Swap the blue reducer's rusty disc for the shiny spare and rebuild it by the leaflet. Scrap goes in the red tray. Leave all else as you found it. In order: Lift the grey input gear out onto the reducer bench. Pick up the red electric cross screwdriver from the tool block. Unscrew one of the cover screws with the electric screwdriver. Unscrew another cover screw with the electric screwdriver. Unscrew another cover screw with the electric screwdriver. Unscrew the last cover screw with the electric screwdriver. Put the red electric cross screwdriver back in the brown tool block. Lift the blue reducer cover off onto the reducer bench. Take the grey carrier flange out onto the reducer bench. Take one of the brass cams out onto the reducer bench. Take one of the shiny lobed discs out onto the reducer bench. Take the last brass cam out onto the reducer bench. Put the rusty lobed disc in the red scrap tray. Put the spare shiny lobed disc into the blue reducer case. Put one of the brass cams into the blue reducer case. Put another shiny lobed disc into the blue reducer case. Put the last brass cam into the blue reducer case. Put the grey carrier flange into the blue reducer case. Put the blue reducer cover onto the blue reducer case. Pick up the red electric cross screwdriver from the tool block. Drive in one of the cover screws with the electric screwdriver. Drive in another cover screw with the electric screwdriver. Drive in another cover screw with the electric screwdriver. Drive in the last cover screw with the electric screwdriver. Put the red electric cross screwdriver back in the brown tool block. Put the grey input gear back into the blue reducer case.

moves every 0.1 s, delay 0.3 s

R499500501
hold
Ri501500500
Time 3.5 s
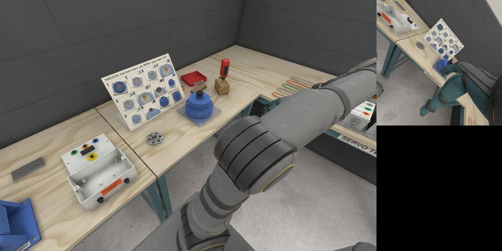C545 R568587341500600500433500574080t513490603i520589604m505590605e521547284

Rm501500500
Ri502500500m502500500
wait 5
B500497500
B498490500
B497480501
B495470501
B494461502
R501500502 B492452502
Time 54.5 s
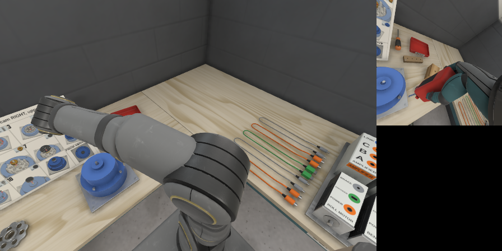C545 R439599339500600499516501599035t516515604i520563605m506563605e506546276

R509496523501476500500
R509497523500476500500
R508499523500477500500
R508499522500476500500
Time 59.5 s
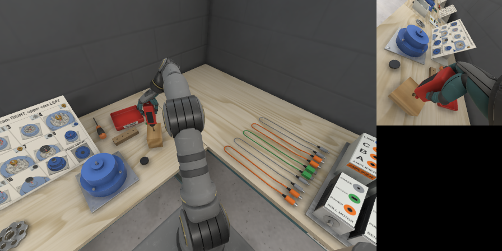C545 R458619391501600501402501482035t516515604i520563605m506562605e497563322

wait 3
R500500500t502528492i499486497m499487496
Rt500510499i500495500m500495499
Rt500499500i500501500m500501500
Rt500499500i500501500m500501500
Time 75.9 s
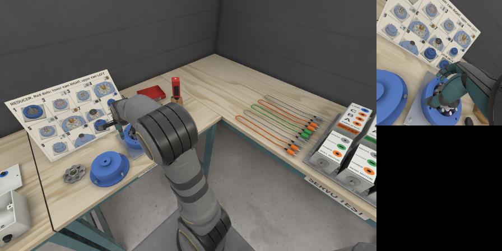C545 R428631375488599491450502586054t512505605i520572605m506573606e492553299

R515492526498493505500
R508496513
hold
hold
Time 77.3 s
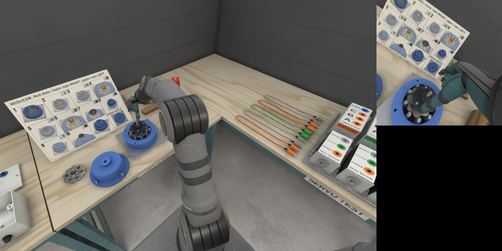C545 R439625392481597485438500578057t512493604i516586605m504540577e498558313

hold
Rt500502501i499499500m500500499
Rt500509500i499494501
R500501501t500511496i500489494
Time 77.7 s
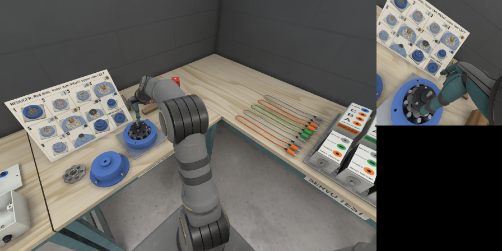C545 R439625392481597485438500578060t513489603i513587604m505536563e498558313

R500503501t500511492i500490490
R500504500t500512488i500493488
R500504500t500512490i500493490
R500504500t500502499i500499500
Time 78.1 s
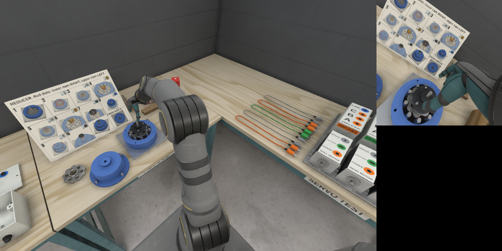C545 R438625393481597485438500578044t513500602i513576605m505536563e498558313

R500504500499500500500t500504499i501495499m500500498
R500505500t500501498i500498498m500501500
R500504500i500498496m500500501
R500504500t500502498i500499498m500500501
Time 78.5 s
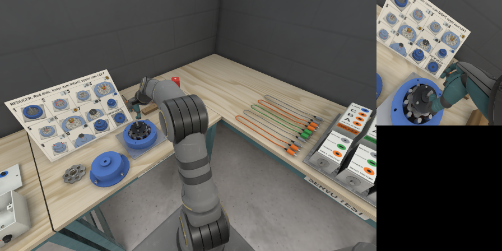C545 R438627393481597485438500578031t513509594i513570595m505536563e498558314

R500506500i500498499
R500508500t500506499i501494499m500500498
R500516501t500501500i500499500m500500499
R500525501
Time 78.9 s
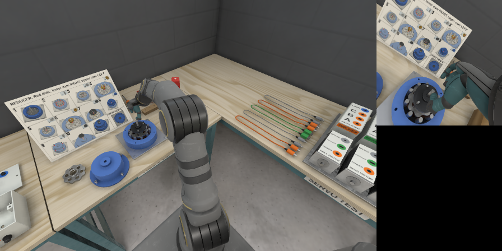C545 R438629392481597484438501578027t513512591i513567592m505537563e498558314

R500533500m500500501
R501535500t500499500
R500531500
R501524500
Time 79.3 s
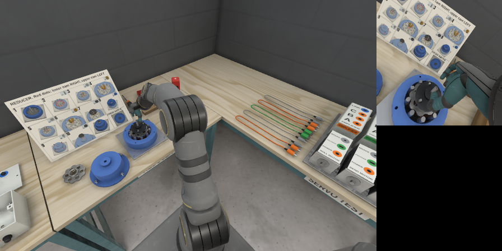C545 R438635393481597484438501578024t513514591i513565591m505537562e498560316

R500515500
hold
hold
Ri500499500
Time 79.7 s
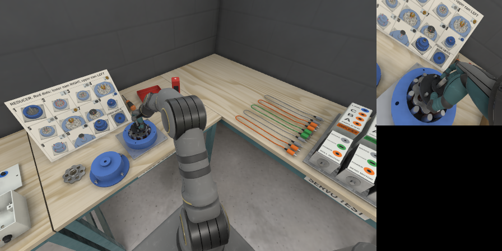C545 R438645392481597484438501578024t513514591i513565591m505537562e498563320

Rt501505500i501495500
hold
Ri500495500
Rt500502500i500495500
Ri500501500
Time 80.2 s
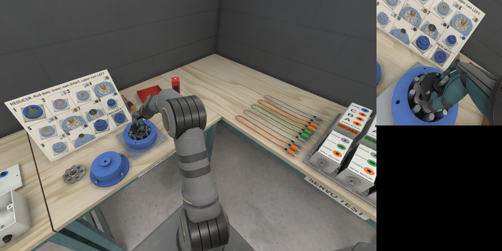C545 R438646392481597484438501578021t514516591i514562592m505537562e498563321

Rt499497500i500499500
Rt500502499i501495498m500500499
Rt500506498i501490497m500500497
Rt501509497i502489495
Ri502490496m500500497
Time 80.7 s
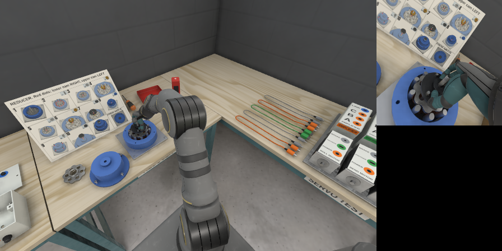C545 R438646392481597484438501578018t514517591i514560592m505537562e498563321

Rt501510497i502488495m500500497
hold
Rt500508497i501489496m500500497
Rt500509497i502488495
Rt501508497i502489496m500500498
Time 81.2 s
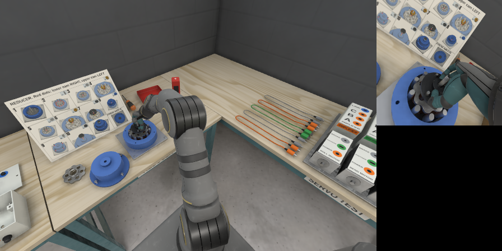C545 R438646392481597484438501578016t514519590i514559591m505537558e498563321

Rt500504499i501493498m500500498
R500497500t500503499m500500498
R500493500
R500487500m500501498
R501481500t500505498i501492497
R500474500t500506498i501491497
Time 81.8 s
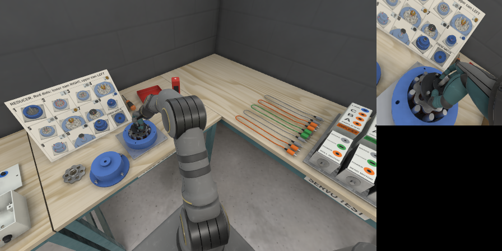C545 R438646392481597484438501578016t514519591i514559592m505537554e498563321

R500465500t501507498i502490496
R504463501t501508497i502489495
R510468504t500509496i502488494
R521478508t500510496
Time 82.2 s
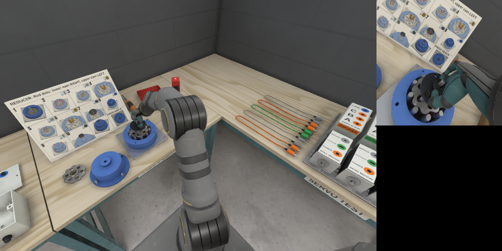C545 R439641392481597484438501578016t514519591i514558592m505538552e498561319

R534485514500501500500
R547495518500502500500
R555504521500503500500
R558513522500503500500
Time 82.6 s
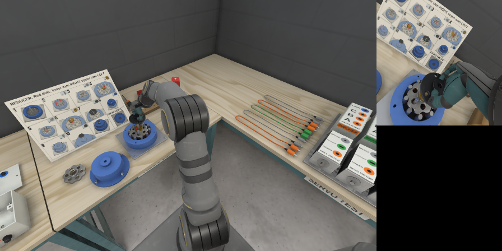C545 R441630393481597484438501578016t514519591i514558592m505538552e499559315

R558520522
R556527521500502500500
R554531520500503500500
R552535520
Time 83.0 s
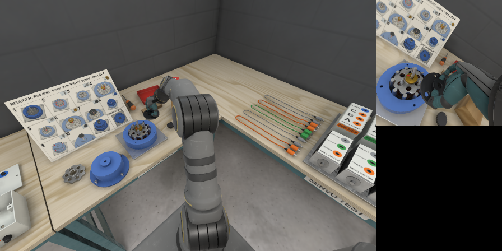C545 R458630400480597485440500580016t514519591i514558592m505538552e505559317

R550538519500503500500
R548540518
R545542517500502500500
R539541515
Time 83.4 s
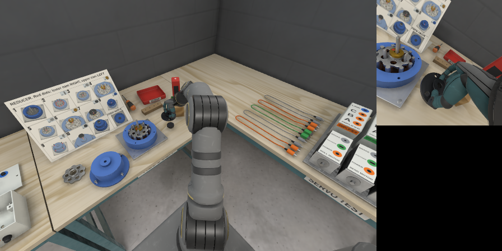C545 R477641407480597485442500582016t514519591i514558592m505538552e512564323

R530539512
R520532507
R510524503
R504515501
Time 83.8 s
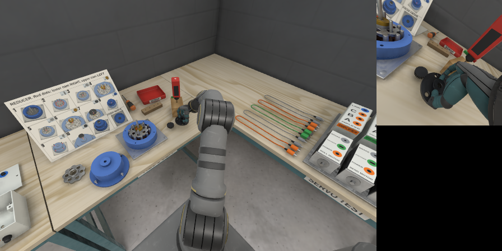C545 R493655413479597485444501583016t514519591i514558592m505538552e519574331

hold
R500502500
R500501500500501499500
hold
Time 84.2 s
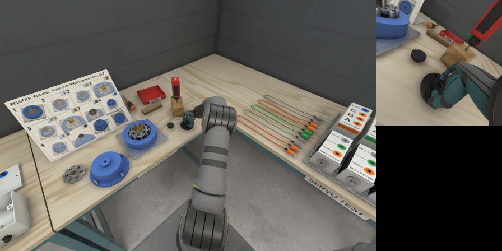C545 R498665415479597485444500583016t514519591i514558592m505538552e522580335

hold
Rt500509497
R500502500t500505499i501494498
Rt500499500i500500501
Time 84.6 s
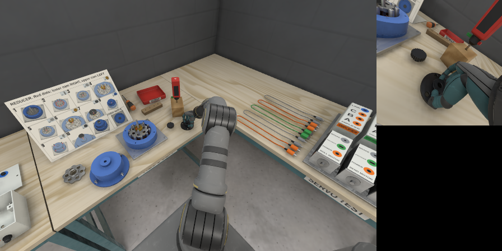C545 R498665416479597486445500583016t514519591i514558592m505538552e522580335

Ri500501500
Rt500498500i500502500
Rt499497500i499503500
Rt499496500i499504500
Rt499495500i499507500m500499504
Rt499495500i499507500m500500505
Rm500500505
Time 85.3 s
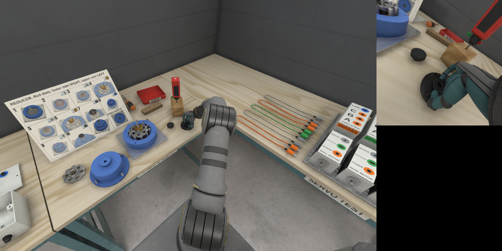C545 R498666416480597486445500583020t514516591i514560592m505538552e522580335

Rm500500505
R499497499t500501500i500501500m500499506
R499490499t500503500i500497499m500499503
R498482499
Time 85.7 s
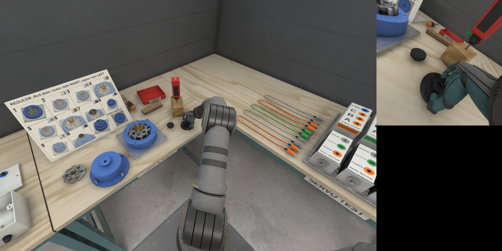C545 R498666416480597486445500583027t513512590i513567591m505537557e522580335

R496476499t500499500i500499500m500500501
R488474496500499501500t500497500i500503501
R476474491500498501500
R462472485t500498500
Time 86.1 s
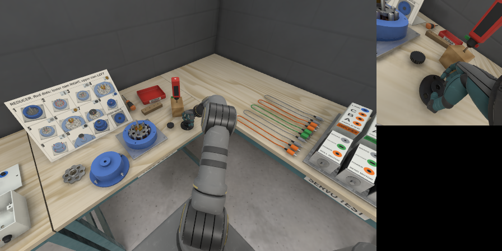C545 R498662415480597486445501583023t513514590i513565591m505536561e522579334

R451470481500498500500
R445468479500498500500
R442467478500497500500
R441467478
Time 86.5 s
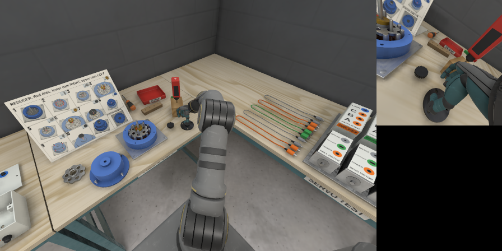C545 R489653412479597486444500583028t513511590i513568592m505536563e519573330

R441468478500498500500
R441468478500498500500
R441469478500498500500
R443470478499497500500
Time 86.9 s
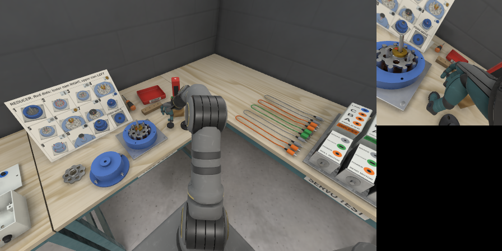C545 R470642404480597485441500581028t513511591i513568592m505536563e511564323

R446472479
R456476483500498500500
R468483488500498500500
R482490493
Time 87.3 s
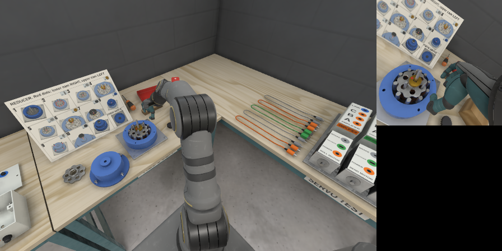C545 R450631397480597485439500579028t513511591i513568592m505536563e503559317

R491495497
hold
hold
hold
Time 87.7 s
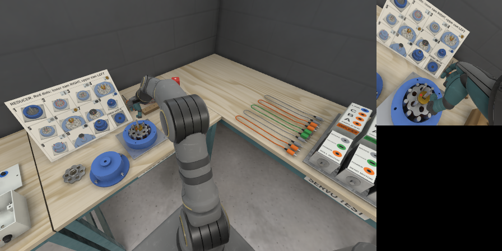C545 R439625393481597484438500578028t513511591i513568592m505536563e499558314

R501505501
R501512501
R501523501
R500532501
R500539500
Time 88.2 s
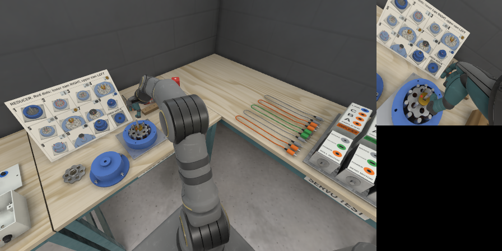C545 R438625392481597484438500578028t513511591i513568592m505536563e498558314

R500541500
R500538500
R500534500
R500526500
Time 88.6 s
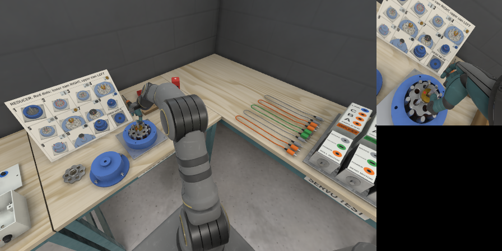C545 R439635393481597484438501578028t513511591i513568592m505536563e498560317

R501519500
R500510500
hold
hold
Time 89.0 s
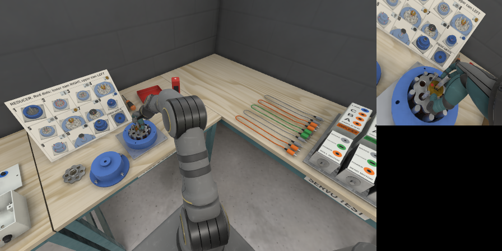C545 R439647393481597484438501578028t513511591i513568592m505536563e499564322

Rt500502500i500497500
Rt500505500i500495500
Ri500495500
Rt501504500i501495500
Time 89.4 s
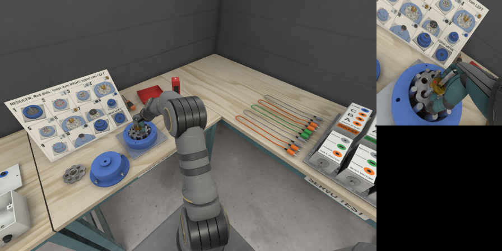C545 R438650392481597484438500578028t513511591i513568592m505536563e499565323

Ri501495500
Rt500499500i500499500
Rt499501499i500496498m500500499
Rt500506499i501492497m500500497
Rt501510498i502489496
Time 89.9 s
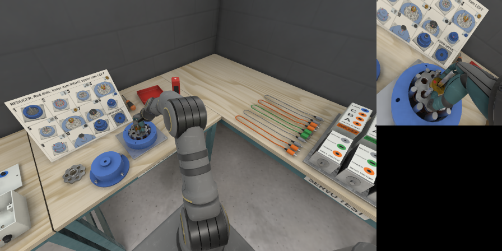C545 R438650393481597484438500578021t514515591i514562592m505536563e499565323

Rm500500497
Rt501511497i502488496m500500497
hold
Rm500500497
hold
R500499500
R500495500m500500498
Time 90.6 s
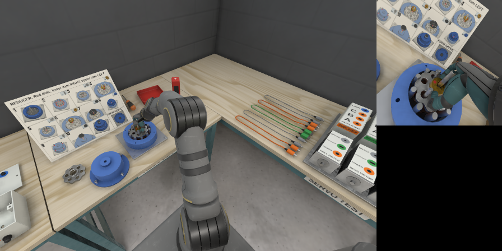C545 R438650393481597484438500578019t513516591i514561592m505536557e499565323

R500490500
R501483500
R501478500m500501498
R500469500
R500462500
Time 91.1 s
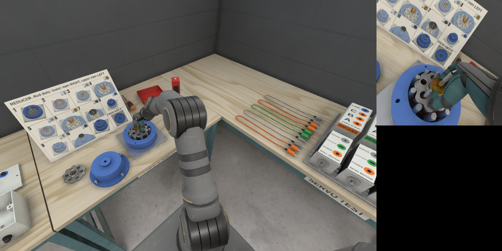C545 R439648392481597484438500578019t513516591i514561592m505537554e499564322

R500459500
R499462500
R493472498500499500500
R484483495500497500500
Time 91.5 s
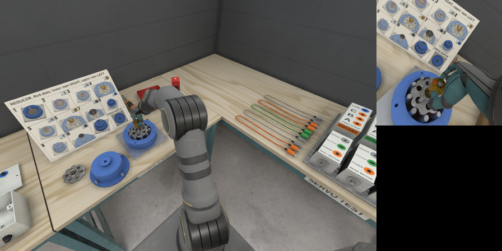C545 R439638392481597484438500578020t513517591i514561592m505538553e499561318

R469496490500494500500
R457507487500491500500
R448518484500488501500
R445527483500487501500
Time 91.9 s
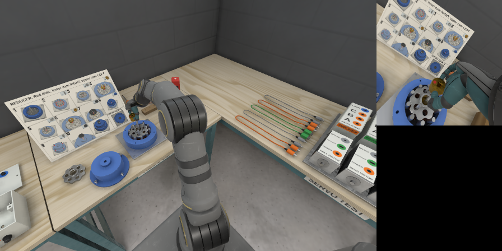C545 R435629391481597484436500577020t513516591i514561592m505538553e498559315

R446535483500487501500
R449540483500488500500
R453545485501489500500
R458548486501491500500
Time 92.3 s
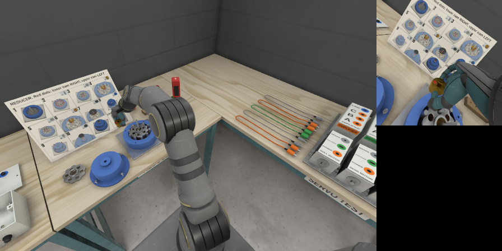C545 R418635386483597481426500568020t513516591i514561592m505538553e492563319

R467548489501493501500
R475543492500496501500
R486533496500498501500
R494522498
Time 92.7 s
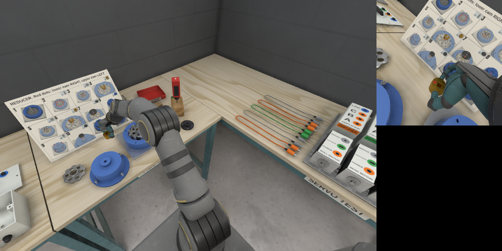C545 R402651381486597479418500557020t513516591i514561592m505538553e483574325

R499512500
hold
hold
hold
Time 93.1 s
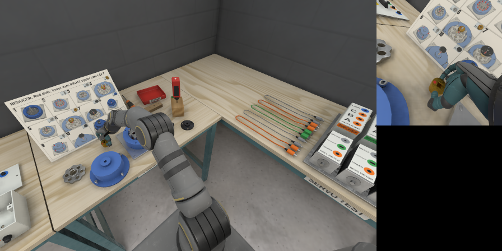C545 R397662379486597479417500555020t513516591i514561592m505538553e478583328

hold
hold
R501499500
hold
R501498500
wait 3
R501500500t501508497i501491497
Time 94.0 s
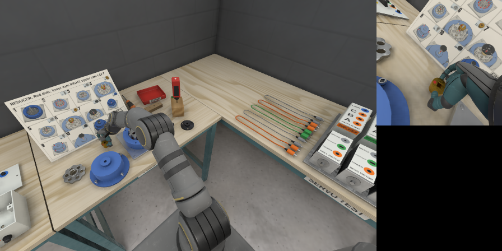C545 R397663379486597479417500555020t513516591i514561592m505538553e478583328

Rt500503499i500497499
Rt500499500i500501500
R500499500i500501500
Rt499497500i500502500
Rt499497500i500502500
